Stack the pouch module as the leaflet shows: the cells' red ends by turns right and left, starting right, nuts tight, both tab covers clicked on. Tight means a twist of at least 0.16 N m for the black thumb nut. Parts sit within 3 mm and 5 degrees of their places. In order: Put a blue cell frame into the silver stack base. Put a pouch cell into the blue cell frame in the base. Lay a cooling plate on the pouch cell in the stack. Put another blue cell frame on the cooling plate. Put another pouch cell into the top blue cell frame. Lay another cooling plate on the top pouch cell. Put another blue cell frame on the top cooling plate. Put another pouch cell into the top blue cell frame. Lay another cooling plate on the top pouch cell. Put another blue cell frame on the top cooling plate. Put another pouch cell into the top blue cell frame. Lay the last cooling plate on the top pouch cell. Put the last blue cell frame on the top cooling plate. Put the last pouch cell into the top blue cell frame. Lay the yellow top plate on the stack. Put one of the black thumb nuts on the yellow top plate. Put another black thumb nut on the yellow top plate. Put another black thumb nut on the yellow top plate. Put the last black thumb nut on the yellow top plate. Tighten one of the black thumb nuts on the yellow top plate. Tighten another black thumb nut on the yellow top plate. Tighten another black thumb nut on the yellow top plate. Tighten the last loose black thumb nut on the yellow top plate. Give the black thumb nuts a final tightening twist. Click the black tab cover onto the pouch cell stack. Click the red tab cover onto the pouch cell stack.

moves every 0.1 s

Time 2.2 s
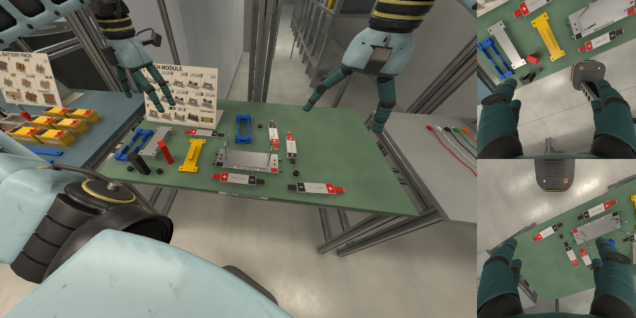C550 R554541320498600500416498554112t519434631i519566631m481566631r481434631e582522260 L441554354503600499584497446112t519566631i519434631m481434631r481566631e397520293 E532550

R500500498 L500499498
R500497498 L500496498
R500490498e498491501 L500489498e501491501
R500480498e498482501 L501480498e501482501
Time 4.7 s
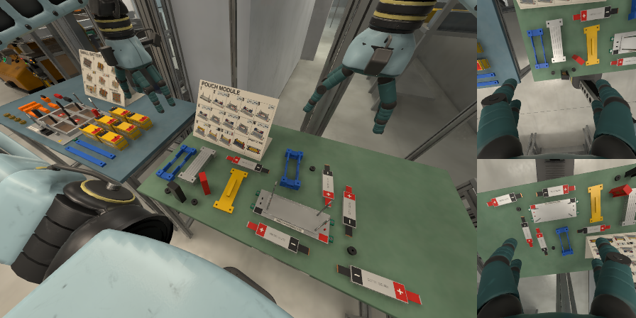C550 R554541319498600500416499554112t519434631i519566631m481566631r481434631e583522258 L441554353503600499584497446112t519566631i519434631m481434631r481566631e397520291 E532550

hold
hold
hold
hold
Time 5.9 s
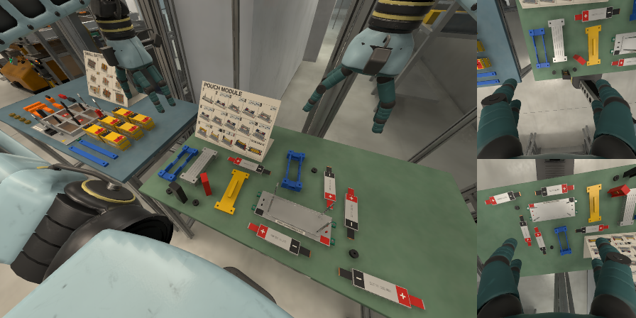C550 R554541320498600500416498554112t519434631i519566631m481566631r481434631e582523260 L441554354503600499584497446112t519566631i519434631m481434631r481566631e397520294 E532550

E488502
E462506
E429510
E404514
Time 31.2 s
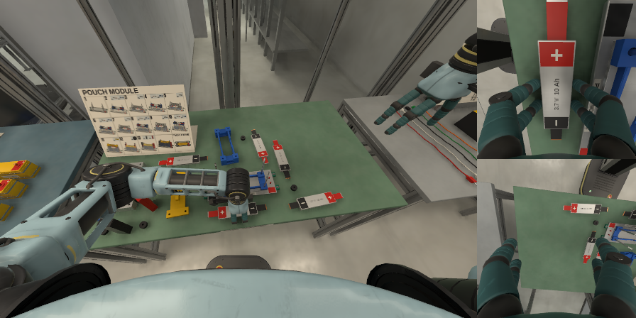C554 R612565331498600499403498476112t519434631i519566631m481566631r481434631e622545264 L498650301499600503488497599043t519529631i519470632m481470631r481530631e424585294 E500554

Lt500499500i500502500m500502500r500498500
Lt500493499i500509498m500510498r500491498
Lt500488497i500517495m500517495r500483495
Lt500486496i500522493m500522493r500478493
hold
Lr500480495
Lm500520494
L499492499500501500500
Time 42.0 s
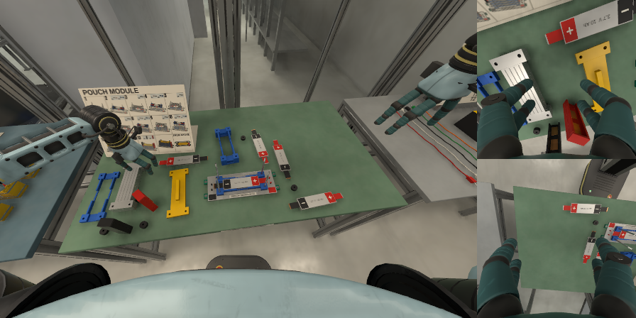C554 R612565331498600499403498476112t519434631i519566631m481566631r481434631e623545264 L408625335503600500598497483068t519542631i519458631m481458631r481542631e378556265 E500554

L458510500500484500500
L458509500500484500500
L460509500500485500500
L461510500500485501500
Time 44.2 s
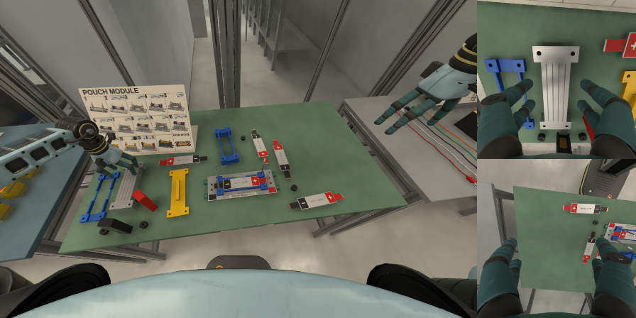C554 R612565331498600499403498476112t519434631i519566631m481566631r481434631e623545264 L387634336503600501599497512068t519542631i519458631m481458631r481542631e377557261 E500554

L500514499
L500523500e504504508
L500526500
L500524500501500500500
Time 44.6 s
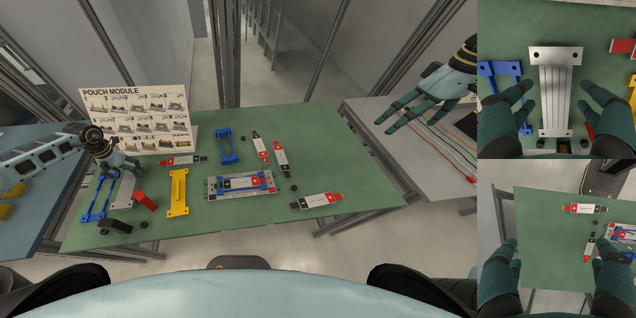C554 R612565331498600499403498476112t519434631i519566631m481566631r481434631e623545264 L387640336503600500599497512068t519542631i519458631m481458631r481542631e378559263 E500554

L499520499
L500512498
hold
hold
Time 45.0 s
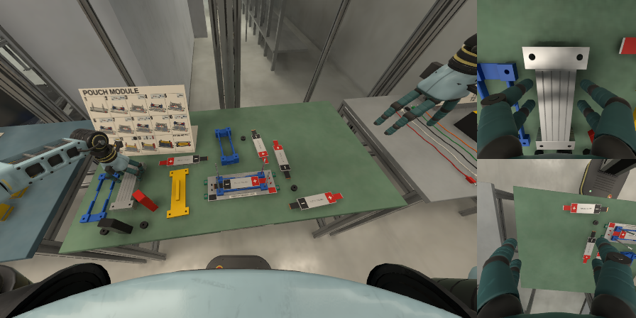C554 R612565330498600499403498476112t519434631i519566631m481566631r481434631e623545264 L387646336503600501599497512068t519542631i519458631m481458631r481542631e379560264 E500554

L500500499t500494500i500505500m500505500r500495500
hold
Lt500494500i500505500m500505500r500495500
Lt500495500i500505500m500505500r500495500
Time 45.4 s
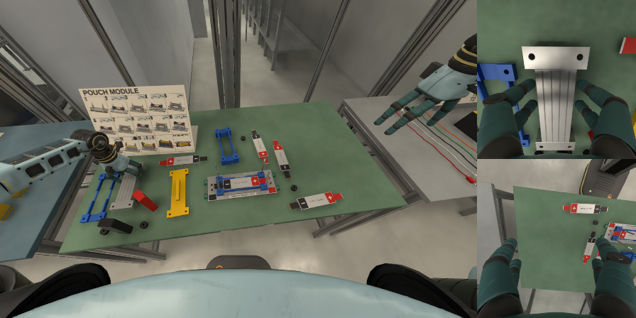C554 R612565331498600499403498476112t519434631i519566631m481566631r481434631e623545264 L386646336503600501599497512058t519537631i519462631m481462631r481538631e379560264 E500554

Lt500495500i500505500m500505500r500495500
Lt500495500i500505500m500505500r500495500
Lt500500501i500500499m500500499r500495500
Lt500499500i500502500m500502500r500498500
Lt500494499i500510499m500510499r500491499
Lt500488498i500518497m500518497r500484497
Lt500486497i500522495m500522495r500479495
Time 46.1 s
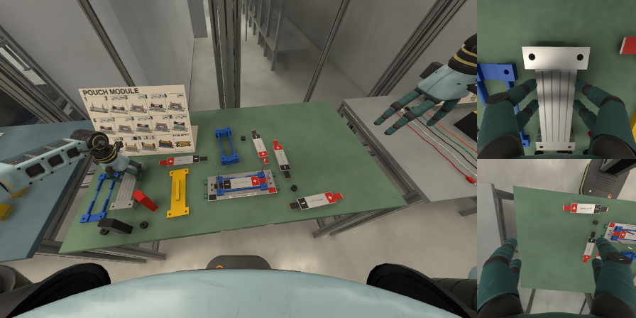C554 R612565331498600499403498476112t519434631i519566631m481566631r481434631e623545264 L386646336503600501599497512050t519532631i519466631m481466631r481532631e379560264 E500554

hold
Li500521496m500521496
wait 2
L500490499
L501478498
L501459497
L501445497
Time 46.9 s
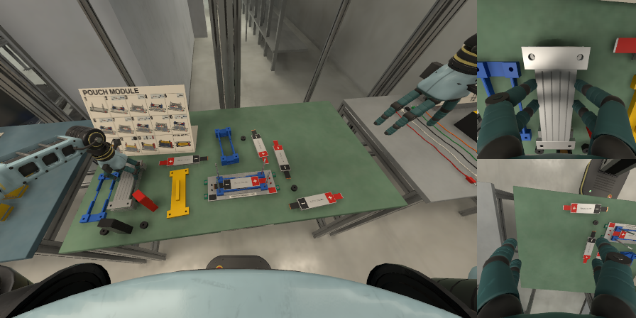C554 R612565330499600499403498476112t519434631i519566631m481566631r481434631e623545264 L387640336503600501599497512050t519532631i519466631m481466631r481532631e378558262 E500554

L504439498500498500500
L508442499499496500500
L517456498499492500500
L526472497499489500500
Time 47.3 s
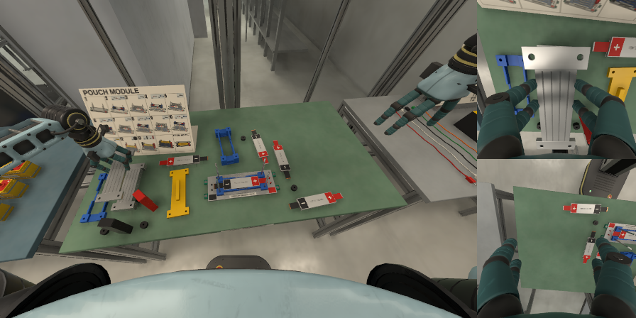C554 R612565331499600499403498476112t519434631i519566631m481566631r481434631e623545264 L389622336502600502599497516050t519532631i519466631m481466631r481532631e376554259 E500554

L535484495499486500500
L541491495500484500500
L544493495500483500500
L545493496500482499500
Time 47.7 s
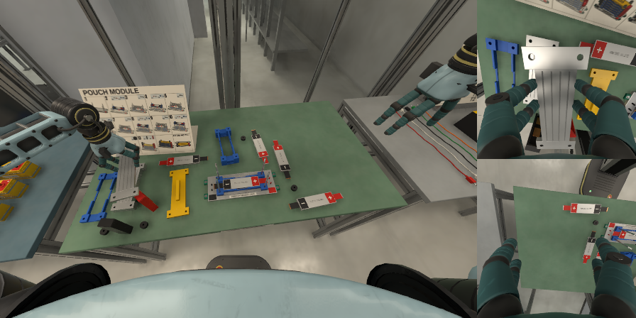C554 R612565331499600499403498476112t519434631i519566631m481566631r481434631e623545264 L401618335502600502595498532050t519532631i519466631m481466631r481532631e376554260 E500554

L545493497499482499500
L545494498499482499500
L544494498500482500500e509501521
L543494497500482500500
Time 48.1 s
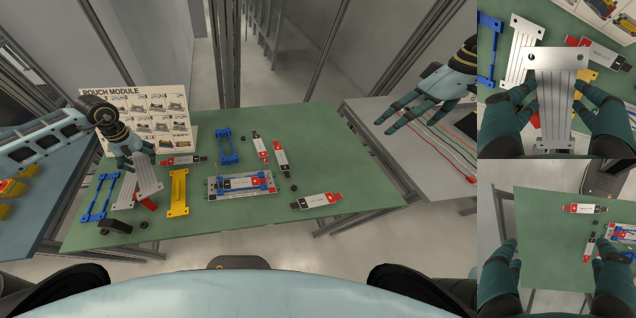C554 R612565331499600499403498476112t519434631i519566631m481566631r481434631e623545264 L415616334502600502586498551050t519532631i519466631m481466631r481532631e378555265 E500554

L542494496500483500500
L542494495500483499500
L542494495500483499500
L543494495500482499500
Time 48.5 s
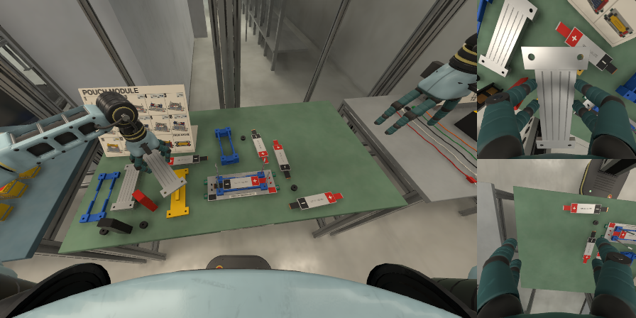C554 R612565330499600499403498476112t519434631i519566631m481566631r481434631e623545264 L429614333501600503574497567050t519532631i519466631m481466631r481532631e381555272 E500554

L543495495500482499500
L544495496500482499500
L544495495500482500500
L543494495500482500500
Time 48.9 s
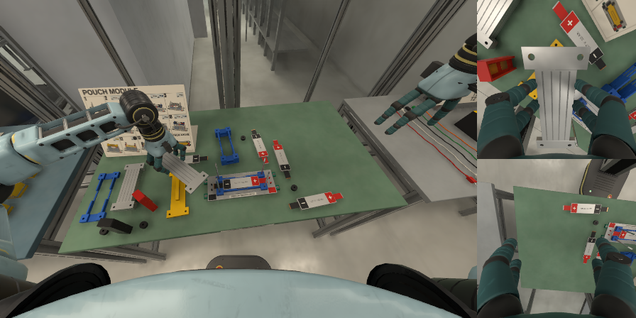C554 R612565330499600499403498476112t519434631i519566631m481566631r481434631e623545264 L443613332501600503559497581050t519532631i519466631m481466631r481532631e386556279 E500554

L541494495500483500500e520500524
L540494496500483499500
L540495496500483499500
L541496497500483499500
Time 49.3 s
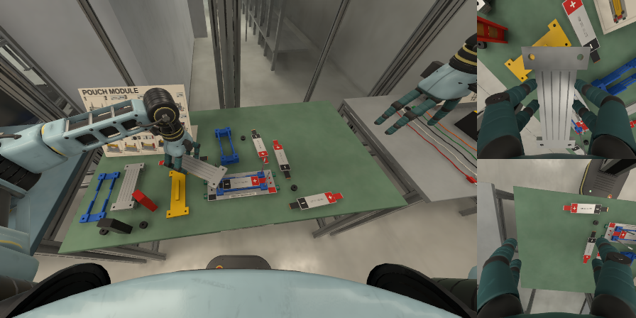C554 R612565330499600499403498476112t519434631i519566631m481566631r481434631e623545264 L456611331500600503542497591050t519532631i519466631m481466631r481532631e393557287 E500554

L543497496500482499500
L545497495500482499500
L546496495500482499500
L546496495500482500500
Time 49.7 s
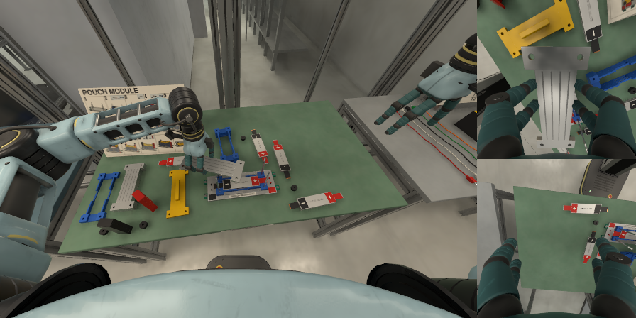C554 R612565330499600499403498476112t519434631i519566631m481566631r481434631e623545264 L470610329499600503522497598050t519532631i519466631m481466631r481532631e403558295 E500554

L544496496500482500500
L542497495500483499500
L540498495500483499500
L537500495500484499500
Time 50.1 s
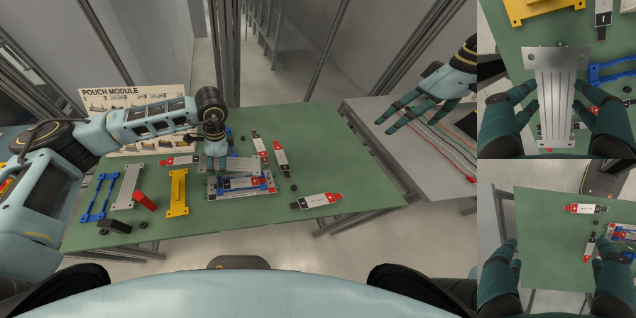C554 R612565330498600499403498476112t519434631i519566631m481566631r481434631e622545264 L484610328498600502502498600050t519532631i519466631m481466631r481532631e415559301 E500554

L530505496501486499500
L521510497501490499500
L512510498
hold
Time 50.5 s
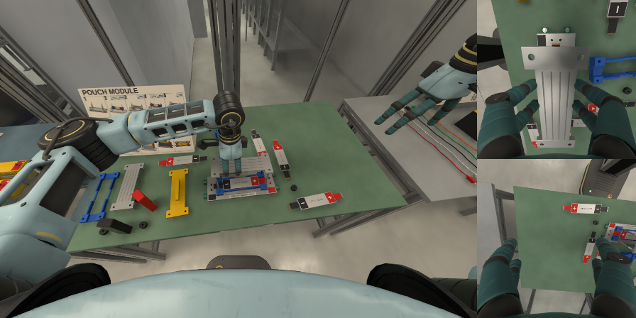C554 R612565330498600499403498476112t519434631i519566631m481566631r481434631e622545264 L493612327498600502489497599050t519532631i519466631m481466631r481532631e422560303 E500554

L501501499500499499500
hold
hold
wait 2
L498499499
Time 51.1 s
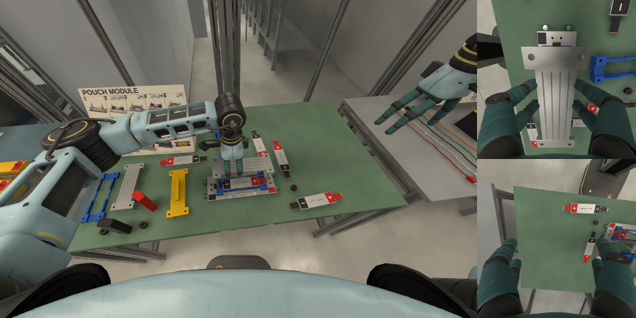C554 R612565330498600499403498476112t519434631i519566631m481566631r481434631e622545264 L494613327499600502488498599050t519532631i519466631m481466631r481532631e422561303 E500554

L497499499
hold
hold
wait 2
L498500499501500498500
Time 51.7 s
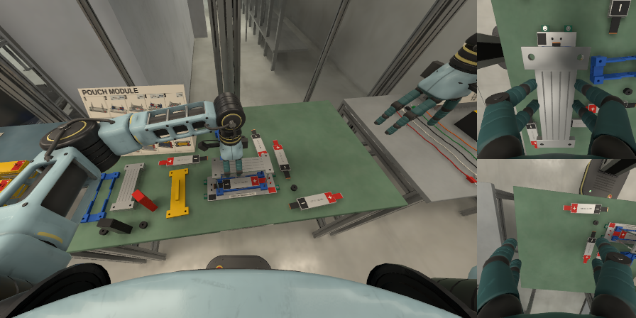C554 R612565330498600499403498476112t519434631i519566631m481566631r481434631e622545264 L493613327499600502488498599050t519532631i519466631m481466631r481532631e422561303 E500554

L497501499501500497500
L497503499501500497500
L497505498
L498506499
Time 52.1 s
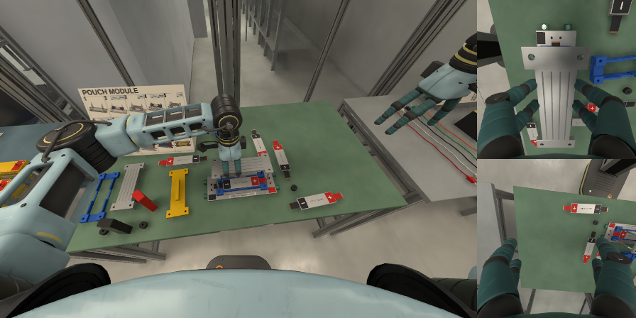C554 R612565330498600499403498476112t519434631i519566631m481566631r481434631e622545264 L493614327501600503488497599050t519532631i519466631m481466631r481532631e420562302 E500554

L499507499500500499500
L499506499
L499505499
L499505498501500500500
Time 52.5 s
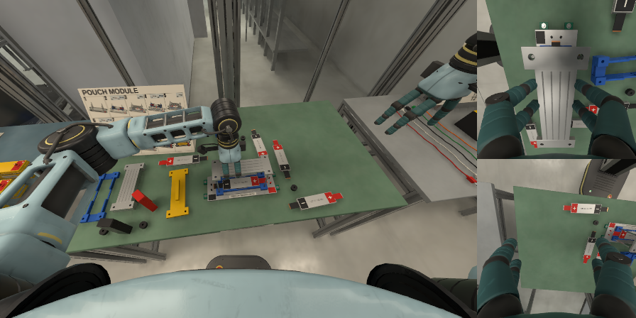C554 R612565330498600499403498476112t519434631i519566631m481566631r481434631e622545264 L493616327502600503488497599050t519532631i519466631m481466631r481532631e420563302 E500554

L499506498503500501500
L499506498504500502500
L499506498504500503500
L499506498503500502500
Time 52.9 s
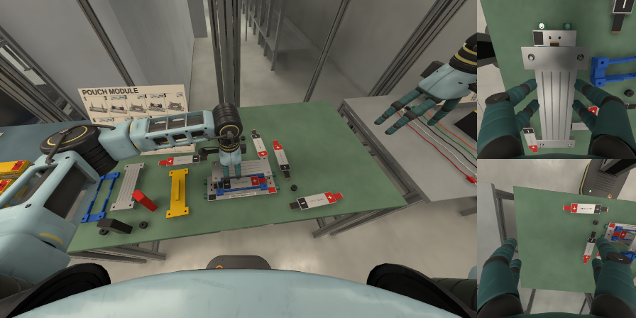C554 R612565330498600499403498476112t519434631i519566631m481566631r481434631e622545264 L493619327500600506488494599050t519532631i519466631m481466631r481532631e420563302 E500554

L499506499502500501500
L499507499
L499507498
L499507498
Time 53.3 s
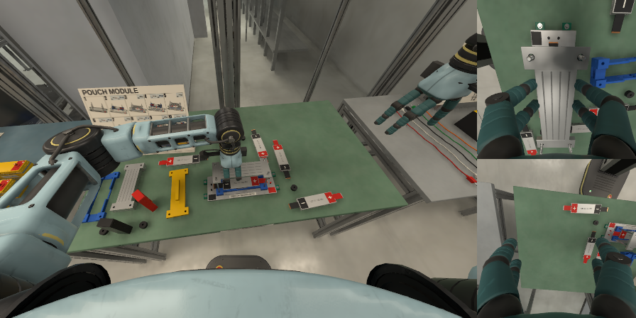C554 R612565330498600499403498476112t519434631i519566631m481566631r481434631e622545264 L493621327499600508488492599050t519532631i519466631m481466631r481532631e421564302 E500554

L499506498
L499505498
L499503498
L499502498
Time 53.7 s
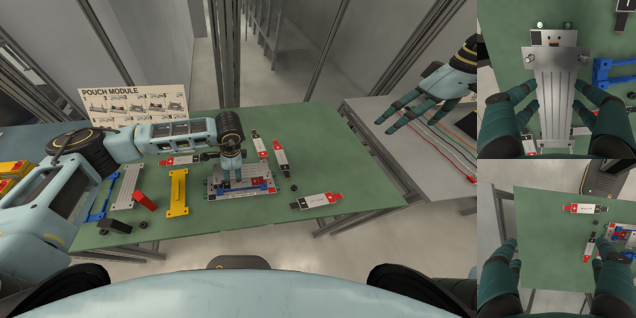C554 R612565330498600499403498476112t519434631i519566631m481566631r481434631e622545264 L493623327498600508488492599050t519532631i519466631m481466631r481532631e421565302 E500554

hold
hold
hold
L499511500497500498500
L499523501495500496500
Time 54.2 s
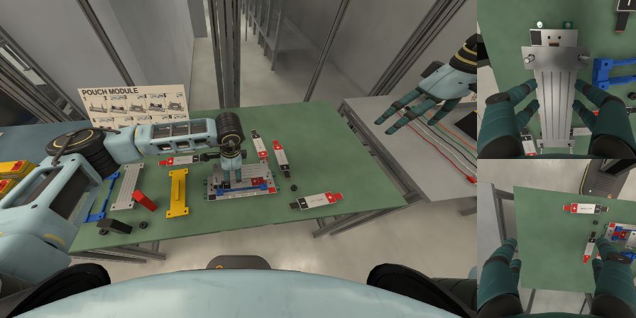C554 R612565330498600499403498476112t519434631i519566631m481566631r481434631e622545264 L493624327499600507488492599050t519532631i519466631m481466631r481533631e421565301 E500554

L499534501495500496500
L498538500
L498538500
L499535500
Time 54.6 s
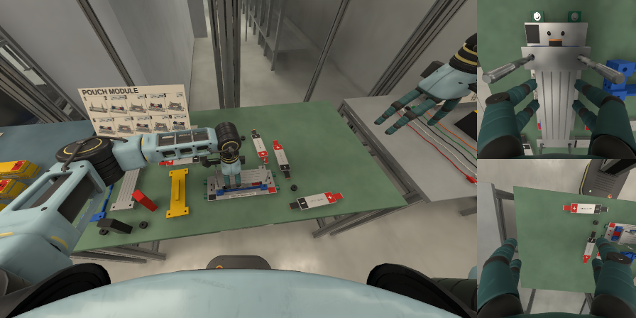C554 R612565330498600499403498476112t519434631i519566631m481566631r481434631e622545264 L493636327502600503488498599050t519532631i519466631m481466631r481532631e421571300 E500554

L499527500
L499518500t500490498i500516497m500516497r500485497
L499509500t500497499i500505499m500505499r500495499
Lt500501500i500499500m500499500r500501500
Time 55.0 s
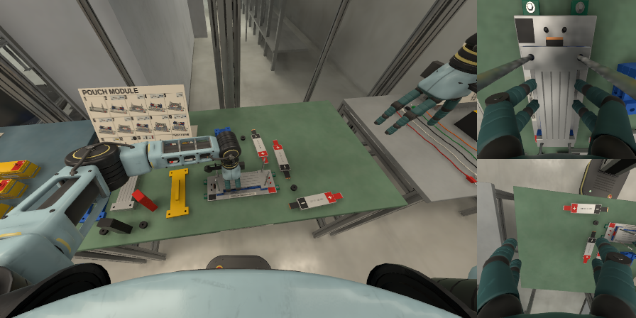C554 R612565330498600499403498476112t519434631i519566631m481566631r481434631e622545264 L493644328502600503488498599051t519532630i519465631m481465631r481533631e422574299 E500554

Lt500503500i500497500m500497500r500503500
Lt500505500i500496500m500496500r500505500
Lt500509500i500493500m500493500r500509500
Li500492500r500507500
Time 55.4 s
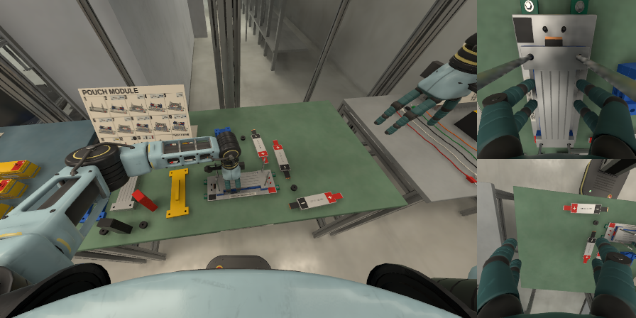C554 R612565330498600499403498476112t519434631i519566631m481566631r481434631e622545264 L493644328502600503488497599061t519538630i519460631m481460631r481537631e422574299 E500554

Lt500504501i500497500m500497500
hold
Li500502500
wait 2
L499490498
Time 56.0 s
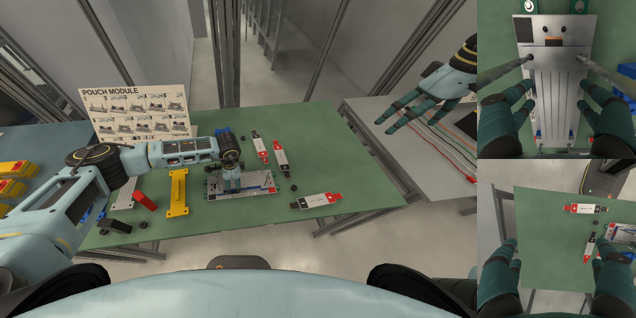C554 R612565330498600499403498476112t519434631i519566631m481566631r481434631e622545264 L493644328502600503488497599068t519542631i519458631m481457631r481542631e422574299 E500554

L499478498
L499460499
L499445499
L499435498
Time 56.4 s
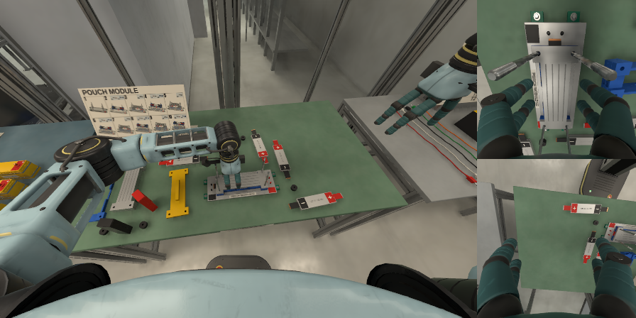C554 R612565330498600499403498476112t519434631i519566631m481566631r481434631e622545264 L493631328503600504488497599068t519542631i519458631m481457631r481542631e421570300 E500554

L498432497t500502500i500498500m500499500r500502500e498469508
L492440498499503501500
L483453498499505501500r500502500
L473471499499509501500m500499500
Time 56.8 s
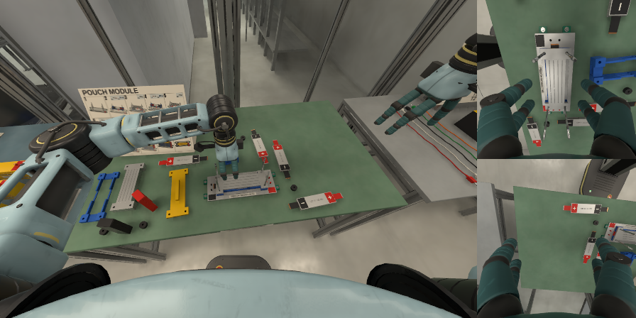C554 R612565330498600499403498476112t519434631i519566631m481566631r481434631e622545264 L490612327502600503491497600071t519544631i519456631m481457631r481543631e418561302 E500554

L466484499499511500500
L460493500500513500500
L457498499500514500500
L455501499500515501500
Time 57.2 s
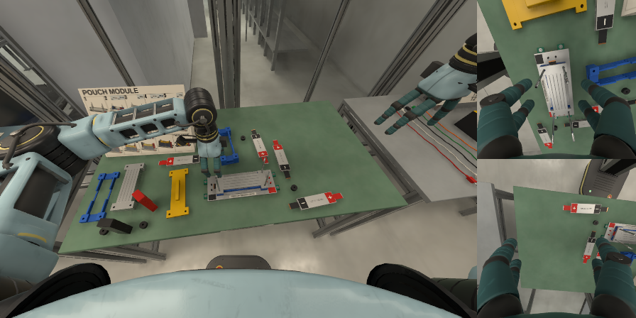C554 R612565330498600499403498476112t519434631i519566631m481566631r481434631e622545264 L478610328503600503506497600071t519544631i519456631m481456631r481544631e408559298 E500554

L454502499500516501500
L454502499500515501500
L455502499500514501500
L455503499499514501500
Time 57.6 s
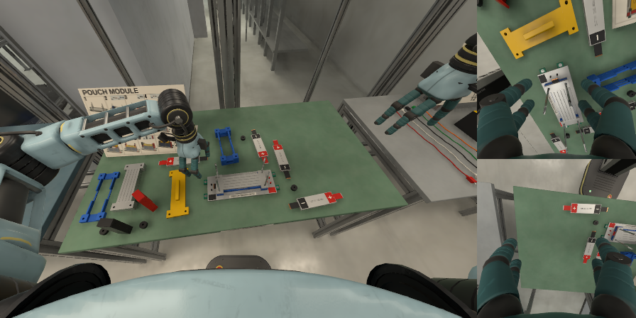C554 R612565330498600499403498476112t519434631i519566631m481566631r481434631e622545264 L463611328503600503523497597071t519544631i519456631m481456631r481544631e397558290 E500554

L455505498499515501500
L454506499500515501500
L453507499500515501500
L455505499500514501500
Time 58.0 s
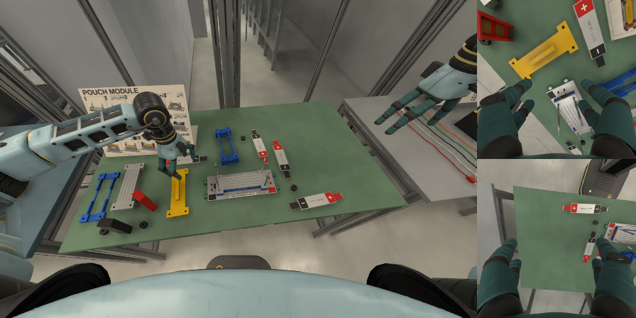C554 R612565330498600499403498476112t519434631i519566631m481566631r481434631e623545264 L448613328502600502539497592071t519544631i519456631m481456631r481544631e389557282 E500554

L457504499500514500500
L457504499500514500500
L455504499500515501500
L452505499501515501500
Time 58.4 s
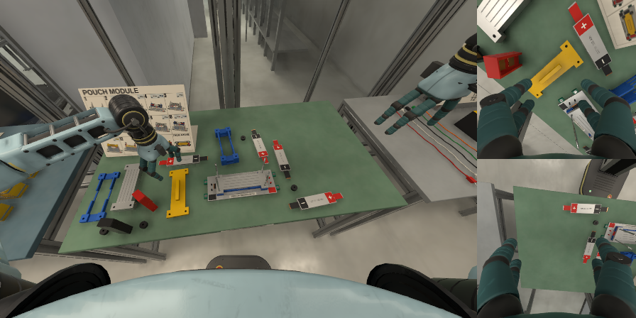C554 R612565330498600499403498476112t519434631i519566631m481566631r481434631e623545264 L434614328503600501554497584071t519544631i519456631m481456631r481544631e382556273 E500554

L452506499501515501500
L455506499500514501500
L458506499500514501500
L458508499500514501500
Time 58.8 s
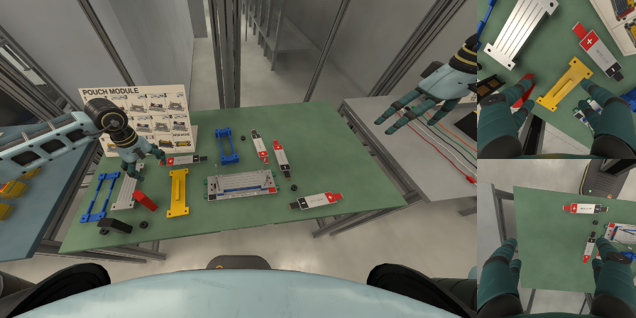C554 R612565331498600499403498476112t519434631i519566631m481566631r481434631e623545264 L420617329502600501567497574071t519544631i519456631m481456631r481544631e378555265 E500554

L456510499501515500500
L456510499501515500500
L456510499501514500500
L457511499500514501500
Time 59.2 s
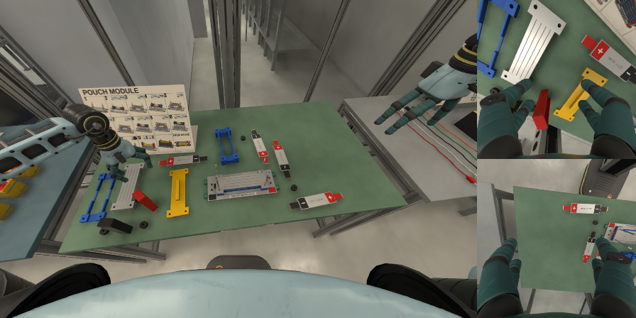C554 R612565331498600499403498476112t519434631i519566631m481566631r481434631e623545264 L406620329503600501578497562071t519544631i519456631m481456631r481544631e376554259 E500554

L458512499500514501500
L456513498500514501500
L455514498501514501500
L455514497501514501500
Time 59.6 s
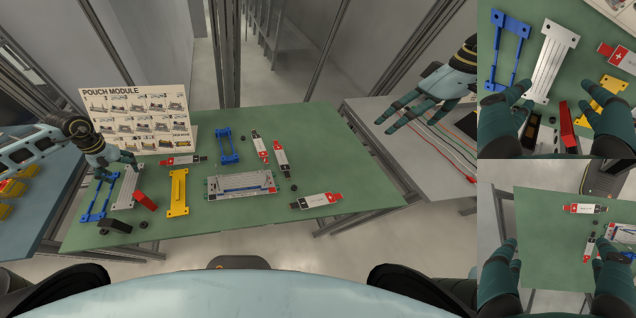C554 R612565331498600499403498476112t519434631i519566631m481566631r481434631e623545264 L392625329503600501587497549071t519544631i519456631m481456631r481544631e375553255 E500554

L458514498501514501500
L459514498501514501500
L459514500501514500500
L458515500501514500500
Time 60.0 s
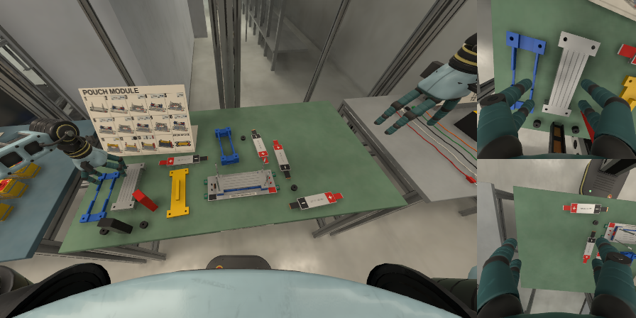C554 R612565331498600499403498476112t519434631i519566631m481566631r481434631e623545264 L379629329503600501594497534071t519544631i519456631m481456631r481544631e374554254 E500554

L459515500501514500500
L460514499501514501500
L462513499500513501500
L466516500500512501500
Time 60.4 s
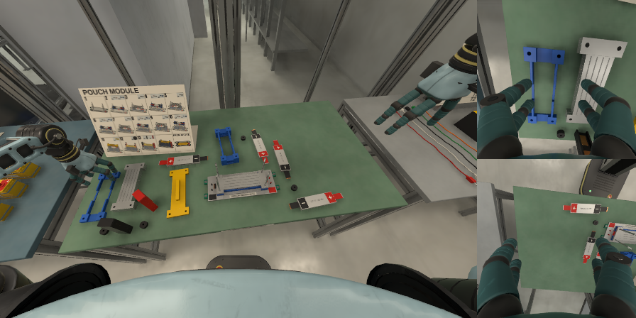C554 R612565331498600499403498476112t519434631i519566631m481566631r481434631e623545264 L366634329503600501598497519071t519544631i519456631m481456631r481544631e375555255 E500554

L472519501501509501500e504505512
L482515500501506501500
L491508500
hold
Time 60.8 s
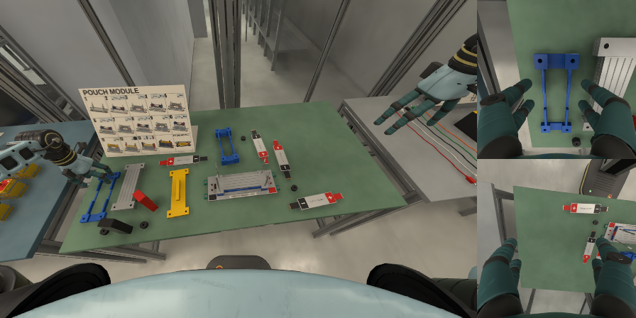C554 R612565331499600499403498476112t519434631i519566631m481566631r481434631e623545264 L360639329503600501599497512071t519544631i519456631m481456631r481544631e376557258 E500554

hold
hold
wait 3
L502499499
hold
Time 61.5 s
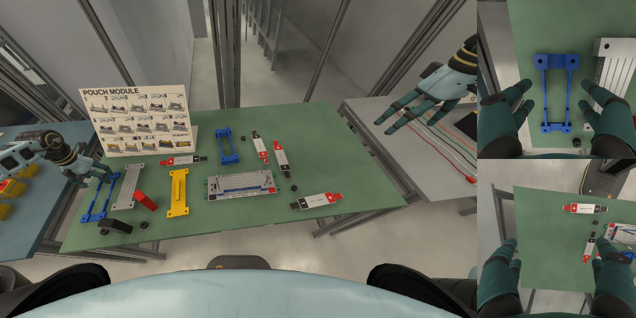C554 R612565331499600499403498476112t519434631i519566631m481566631r481434631e623545264 L360639330503600501599497512071t519544631i519456631m481456631r481544631e376557258 E500554

hold
hold
hold
L500507499
L500515498
